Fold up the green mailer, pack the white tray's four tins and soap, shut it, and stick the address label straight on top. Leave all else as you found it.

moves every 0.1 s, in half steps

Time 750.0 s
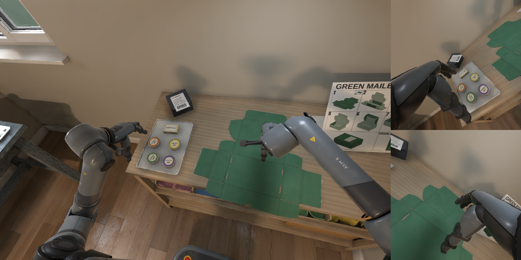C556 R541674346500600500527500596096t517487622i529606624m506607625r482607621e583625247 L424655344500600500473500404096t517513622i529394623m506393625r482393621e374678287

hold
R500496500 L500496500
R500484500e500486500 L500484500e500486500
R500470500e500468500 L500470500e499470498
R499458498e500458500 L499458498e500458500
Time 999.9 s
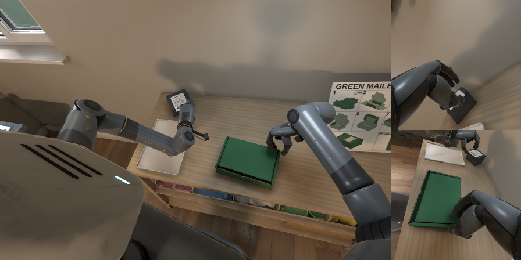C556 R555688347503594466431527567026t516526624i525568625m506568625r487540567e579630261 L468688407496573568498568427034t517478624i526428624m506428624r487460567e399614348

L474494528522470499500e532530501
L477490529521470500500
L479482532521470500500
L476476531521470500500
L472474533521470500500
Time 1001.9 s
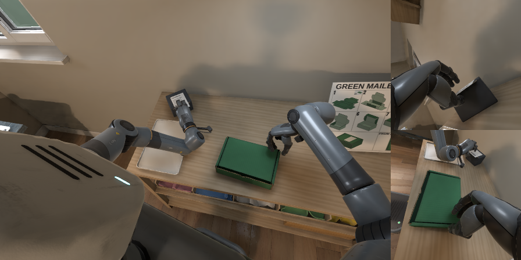C556 R556688347503594466431527567026t516526624i525568625m506568625r487540567e579630261 L454701423467554577521584450034t517478624i526428624m506428624r487460567e419635342

L487514530
L490510524
hold
hold
L500498500
hold
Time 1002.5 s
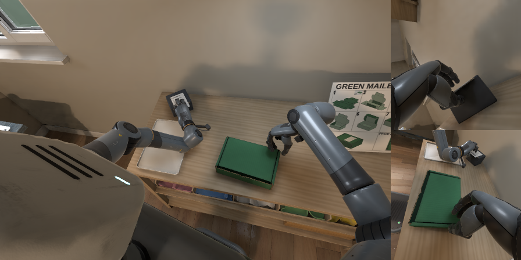C556 R556688347503594466431527567026t517526624i525568625m506568625r487540567e579630261 L453703427467554577521584450034t517478624i526428624m506428624r487460567e421636340

Lt500494500i500504500m500505500
hold
Lt500494500i500504500m500505500
Lt500495500i500504500m500505500
Lt500496500i500504500m500505500
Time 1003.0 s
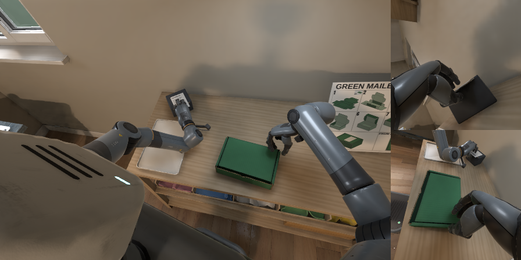C556 R556688347503594466431527567026t517526624i525568625m506568625r487540567e579630261 L453703427467554577521584450020t517470624i525434625m506435624r487460567e421636340

Lt500495500i500504500m500505500
Lt500495500i500504500m500505500
Lt500495500i500504500m500505500
Lt500495500i500505500m500505500
Lt500495500i500505500m500505500
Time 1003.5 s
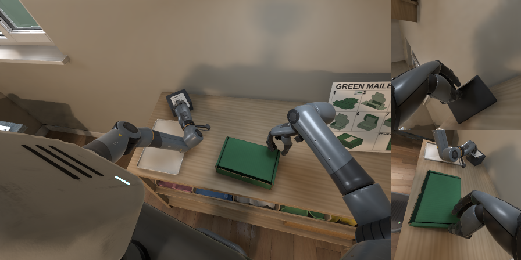C556 R556688347503594466431527567026t516526624i525568625m506568625r487540567e579630261 L453703427467554577521584450006t517463624i525440625m506442625r487460567e421636340

Lt500495500i500505500m500501500
Lt500500499i500505500m500500499
Lt500497499i500501500m500503499
Lt500493497i500503498m500506498r500500499
Lt501487496i500505497m500508497r500500497
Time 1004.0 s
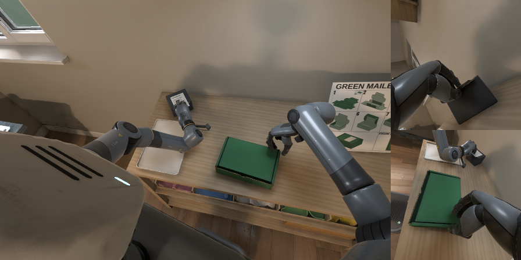C556 R556688347503594466431527567026t516526624i525568625m506568625r487540567e579630261 L453702427467554578521584451000t517460623i524442625m506443625r487460566e421636340

Lt501488496i499507498
Li499507498r500500497
Lm500509496r500500497
Lr500500497
Lr500500497
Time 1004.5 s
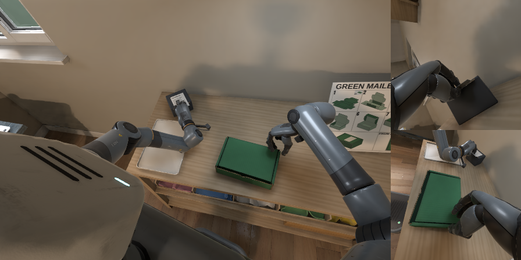C556 R556688347503594466431527567026t516526624i525568625m506568625r487540567e579630261 L453702427467553578521585451000t517458623i524443625m506443625r487460561e421636341

Lr500500497
hold
L501494497r500499498
L502470492
L506450485e468460524
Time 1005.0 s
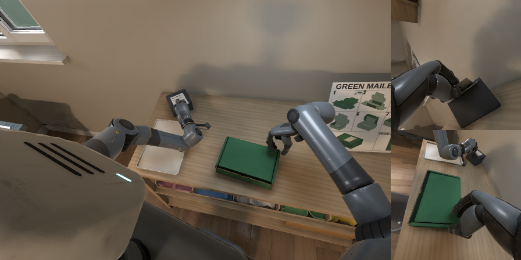C556 R556689347503594465431527567026t516526624i525568625m506568625r487540567e579630261 L453698426467554577521584450000t517457622i524444624m506446624r487459558e418634342

L507440480m500505498r500499499
L508442482
L510444481
L509446479
L510448476
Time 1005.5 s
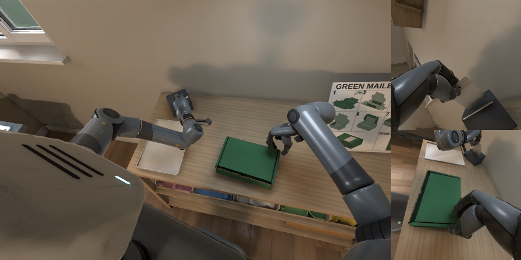C556 R556688347503594465431527567026t516526624i525568625m506568625r487540567e579630261 L455683421467554577521584450000t517457622i524444624m506446624r487458557e410624347

L509460479e487476509
L505478488502500499500
hold
hold
hold
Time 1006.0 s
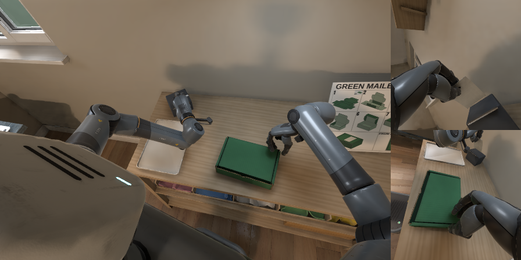C556 R556688347503594466431527567026t517526624i525568625m506568625r487540567e579630261 L456679418467554578521584450000t517457622i524444624m506446624r487458557e408621348

hold
L519472485497508506500
L540450469495516512500
L558468455496520514500
L566502441494524515500e519496506
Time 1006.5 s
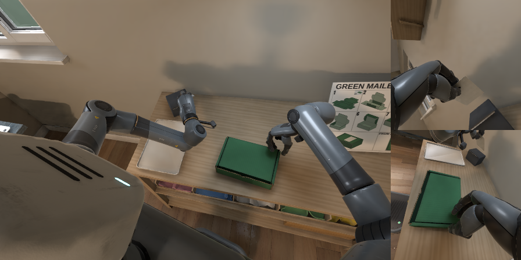C556 R555688347503594466431527567026t517526624i525568625m506568625r487540567e579630261 L466673411472554579507583445000t517457622i524444624m506446624r487458557e407617349

L568510433492524514500e523498505
L562506430492522511500t501492497i500506497r500499499e518498504
L563502427493522508500e520502503
L566498428492522507500e524504503
L570500428491522505500e529506503
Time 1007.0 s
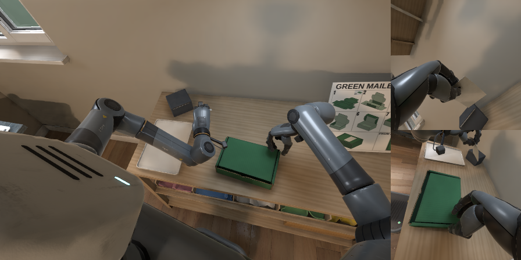C556 R555688347503594466431527567026t517526624i525568625m506568625r487540567e579630261 L485674391485558580488579440000t517457622i524445623m506446624r486457556e413618350

L570500432492520502500t500496499i500504499m500503499e532508501
L572498431491520500500e536510499
L572498431493520499500e538510498
L570494432494520497500m500503498e541510496
L570490432493518495500e541510496
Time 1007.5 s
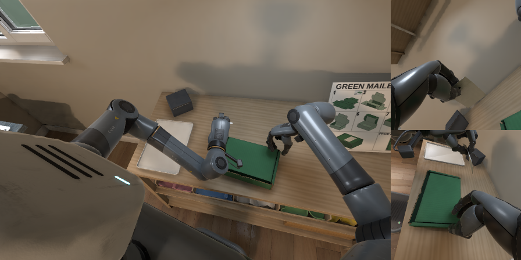C556 R556688347503594466431527567026t517526624i525568625m506568625r487540567e579630261 L505673373500564577477575438000t517458623i524445624m506446624r486457556e424620350

L570490432492518493500e542512493
L570490432493518492500e547512490
L572490431494518489500e548514488
L569494431495518487500e548518483
L567500432496516484500e548520479
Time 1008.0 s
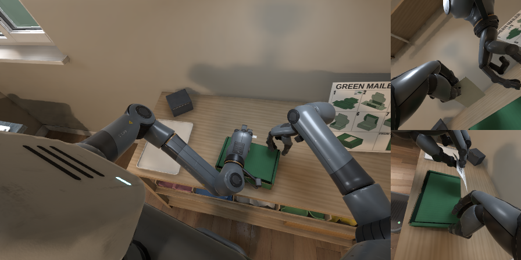C556 R556688347503594466431527567026t517526624i525568625m506568625r487540567e579630261 L526671354519567572473574438000t517458623i524445624m506446624r486457556e437624347

L560512431496516484500e545526473
L532542442499512489500e531536469
L504566457499506494500e517540468
L494550476
L496518493
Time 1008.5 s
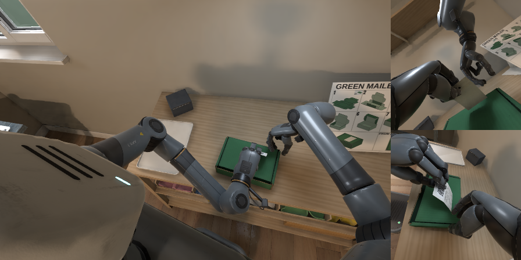C556 R556688347503594466431527567026t517526624i525568625m506568625r487540567e579630261 L532682342528566570475575439000t517458623i524445624m506446624r486457556e444633340

hold
hold
L501502518502496504500
L501506531503494505500
L498516522502496504500
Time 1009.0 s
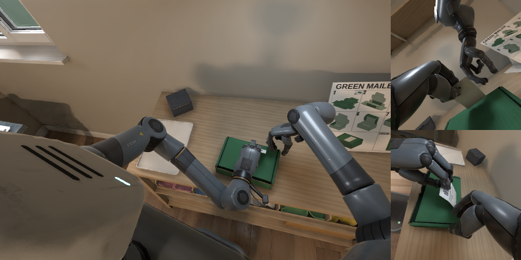C556 R556688347503594466431527567026t517526624i525568625m506568625r487540567e579630261 L532683346525566571475575439000t517458623i524445624m506446624r486457556e444633340

L495526503501496502500
L491530484
L489530476e506516485
L489532476
L489534476
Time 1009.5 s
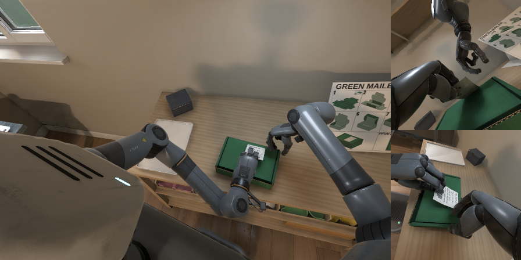C556 R556688347503594466431527567026t517526624i525568625m506568625r487540567e579630261 L529692342524566572475575439000t517458623i524445624m506446624r486457556e445637336

L489536479
L491534480
L495520487
hold
L500500500498500501500
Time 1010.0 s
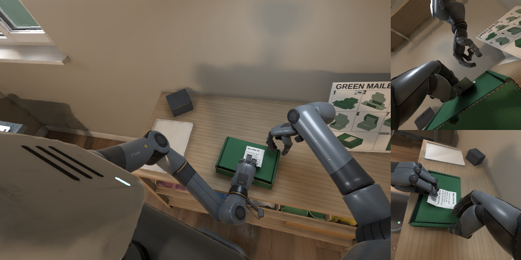C556 R556688347503594466431527567026t517526624i525568625m506568625r487540567e579630261 L528697338524566571475575439000t517458623i524445624m506446624r486457556e445641332

L500500500
R496500500
R475502509
R452502517
R441504521
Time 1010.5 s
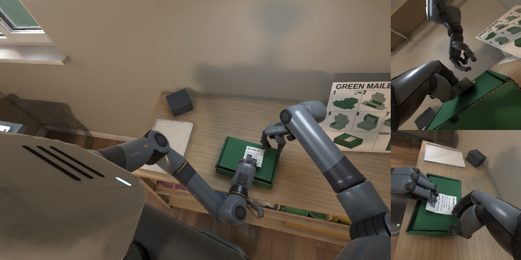C556 R549689349503594465431527567026t517526624i525568625m506568625r487540567e577631263 L528697338523566571475575439000t517458623i524445624m506446624r486457556e445641332

R441510521
R448518517
R458526511
R477534503
R493536499
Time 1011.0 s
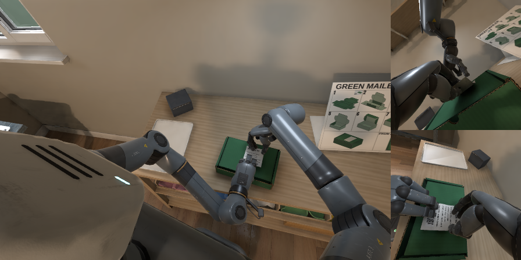C556 R538696352503594465431527567026t517526624i525568625m506568625r487540567e572634268 L528697338524566571475575439000t517458623i524445624m506446624r486457556e445641332

R498534496
R501530497
R501518497 Lt501494498m500502499
R503512496
Rm500505503
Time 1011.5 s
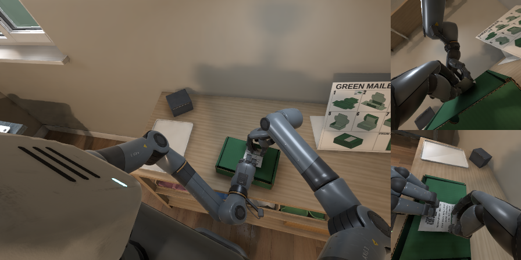C556 R537699352503594467431526567024t517526624i525567625m506564622r487540567e570636268 L528697338524566571475575439000t517458623i524445624m506446624r486457556e445641332

Rm500506503 Lt501492498i500505498m500503499
Rm500507503 Lt501494498i500504498
Ri500501500m500508504 Lt500498500i500501500m500501500
Rm500509504 Lt500501500i500499500m500499500
Rm500510504 Lt500502500i500499500
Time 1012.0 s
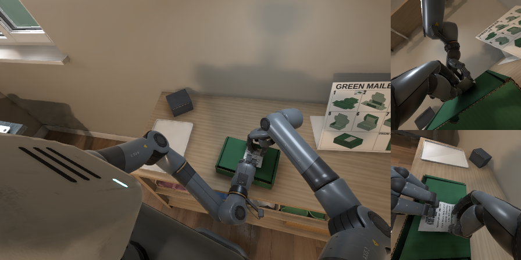C556 R537699352503594467431526567024t517526624i525568625m506564623r487540567e570636268 L528697338524566571475575439000t517459623i524444624m506445625r486457556e445641332

Rm500511504 Lt500503500i500498500m500498500
Rm500511505 Lt500503500i500497500m500497500
Rm500512505 Lt500507500i501494500m500494500r500501502
Rm500513505 Lt500512500i501492501m500492500r500501505
Lt500513500i501495501m500493500r500500506
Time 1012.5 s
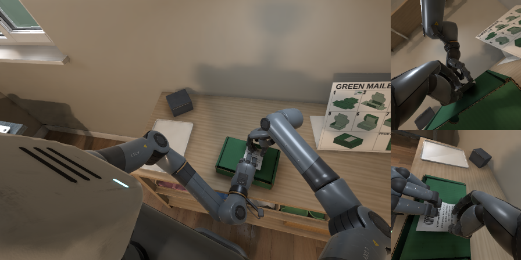C556 R538699352503594467431526567024t517526624i525568625m506565623r487540567e571636268 L528697338523566571475575439016t518469624i525436625m506437625r487458559e445641332

Rm500514505 Lt499511499i500497500r500501505
Rm500515505 Li500499500r500501505
Rm500516506 Lr500501504
Rm500517506 Lr500501503
Lt498502500
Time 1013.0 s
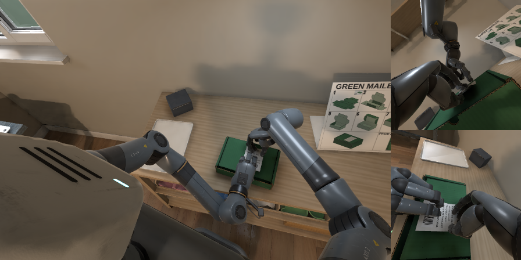C556 R538699352503594467431526567025t517526624i525568625m506565623r487540567e571636268 L528697339523566571475575439025t518476623i525435625m506435625r487460566e445641332

Rm500518506 L497498490t498501501
L486496466t499498501
Rm500519505 L475496445t500496501e482526480
L470500432501504497500t501496500e466540471
Rm500519505 L469508435499508494500e458544464
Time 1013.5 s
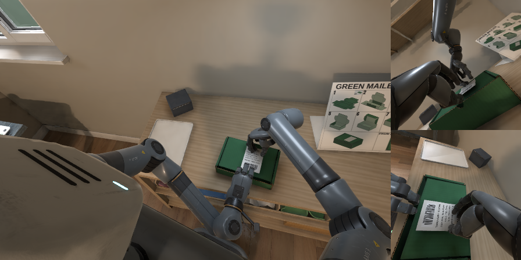C556 R538699352503594467431526567025t517526624i525568625m506566624r487540567e571636267 L523696325526566571475575439022t516473624i525435625m506434625r487460566e441646328

Rm500520505 L476532452e461546453
R500514496 L487560473t500499500e471546443
R496514484m500520505 L498574496e480540443
R488516470m500520505 L505574513e484530450
R483516459m500519505 L503546514e491516471
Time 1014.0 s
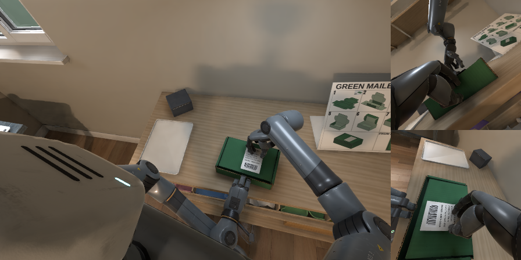C556 R537699349503595468431525568027t517526624i525568625m506570625r487540567e572636265 L521712321528565570475576439021t517472624i525435625m506435624r487460566e434657314

R481518453 L501516506
R484520454m500515504
R485522456
R487522455m500511504
R486522453m500510504
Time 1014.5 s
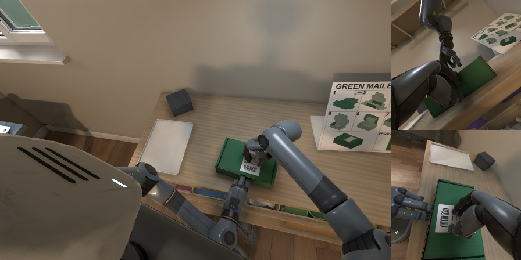C556 R532698339503595469431524568029t516526624i525568625m506574626r487540567e575638256 L521712321528565570475576440021t517472624i525435625m506434624r487460566e434658312

R485524451m500509504
R486522453m500507503
R486522453m500507503
R488522457m500507503
R494520467m500506503
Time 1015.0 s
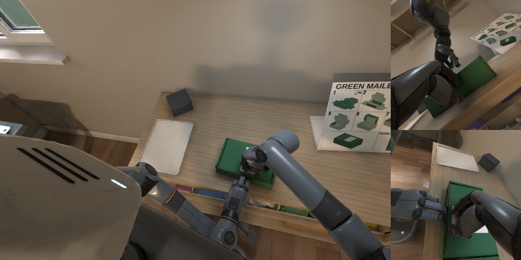C556 R528699330503595468431525568028t516525624i525568625m506571625r487540567e577640248 L521712321528565570475576440021t517472624i525435625m506434624r487460566e434658313

R499520482 Lm500501501
Rm500506503
Rm500506503
R504516491m500506503 L501500502m500501500
R503504494 L483486486e473506496
R504490500m500506503 L465466473e451508497
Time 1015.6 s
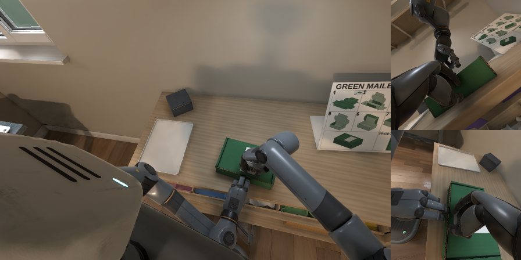C556 R528699329503594467431525567028t516525624i525568625m506570626r487540567e577639248 L519711320528566570475575439021t517472624i525435625m506435625r487460566e431659312

R512480523 L451450481m500500499e436502503
R522474549m500502500 L446442497e426498506
R527482563m500495497 L444444510502500499500e424492507
R527496567m500494497 L444446519m500499500e424488507
R526502565m500495498 L445446521e424482507
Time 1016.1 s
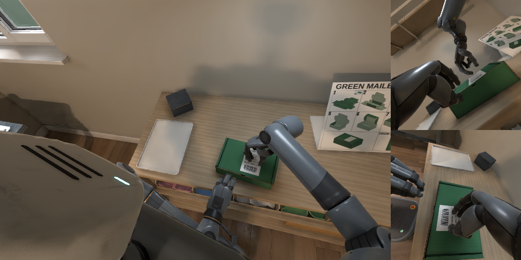C556 R534695342503594465431527567028t516525624i525568625m506571625r487540567e575637259 L505697319528566569475575439021t517472624i525435625m506435624r487460566e411658314

R523504556 L447450520
R517514536 L467470511
R510524519
R507528510
R504526503 L503500501
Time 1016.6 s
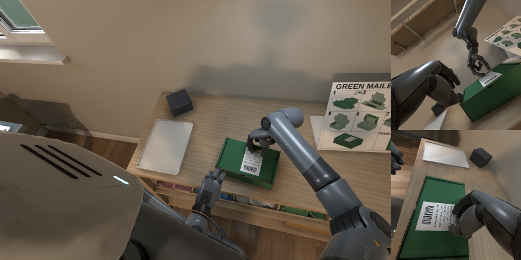C556 R538699351503594465431527567026t516525624i525568625m506567624r487540567e571636267 L498690321528566570475575439021t517472624i525435625m506434624r487460566e403654315

R502518499
Rm500504502
R504514495m500506503
hold
Rm500508504
